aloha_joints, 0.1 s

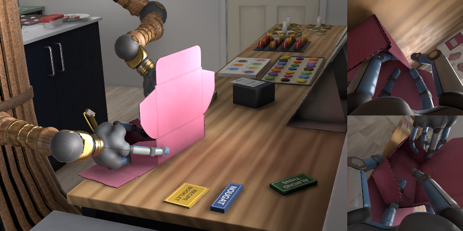R joints 68 5 -51 91 74 -94 2, 594 -151 838, 23 91 -34, 97 -24 1, 161, tips 0 -87 179, 32 5 189, 1 93 179, -12 4 183. L joints 39 55 -109 113 8 -86 -1, 671 49 879, 67 6 -74, -10 100 -1, 50, tips 0 35 179, 36 2 179, 0 -35 179, -35 0 179. Torso joints 417. Base. Camera 1238 -1340 1411, -38 86 -34, 92 39 -5
[0.674, 0.953, -1.910, 1.970, 0.131, -1.509, -0.021, 0.26, 0.000, 0.035, 0.179, 0.036, 0.002, 0.179, 0.000, -0.035, 0.179, -0.035, 0.000, 0.179, 1.194, 0.079, -0.898, 1.583, 1.290, -1.640, 0.031, 0.82, 0.000, -0.087, 0.179, 0.032, 0.005, 0.189, 0.001, 0.093, 0.179, -0.012, 0.004, 0.183, 0.417, 0.000, 0.000, 0.000]

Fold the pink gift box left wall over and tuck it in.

[0.721, 1.006, -1.944, 1.997, 0.181, -1.387, -0.112, 0.26, 0.000, 0.035, 0.179, 0.029, 0.013, 0.177, 0.000, -0.035, 0.179, -0.034, 0.000, 0.179, 1.197, 0.082, -0.891, 1.540, 1.327, -1.636, -0.001, 0.75, 0.000, -0.087, 0.179, 0.032, 0.005, 0.189, 0.000, 0.086, 0.180, -0.032, 0.004, 0.189, 0.416, 0.000, 0.000, 0.000]
